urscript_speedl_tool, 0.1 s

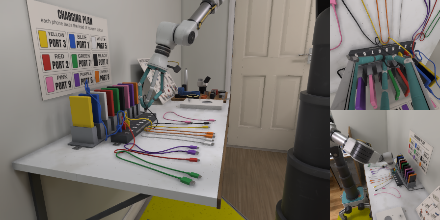R -83 190 827, -34 93 -16, -72 -37 -59, 1, tips 0 -13 198, 4 1 200, -2 1 200. Base. Camera 286, 0 25 97, 100 2 0

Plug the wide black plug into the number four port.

speedl(in_tool([0.005, 0.068, 0.034, -0.01, 0.26, -0.70]), a=5)
rq_move(161)
set_thumb([0.000, 0.011, -0.010])
set_index([-0.010, -0.005, -0.010])
set_middle([0.015, -0.005, -0.010])
set_base([0.000, 0.000, 0.00])
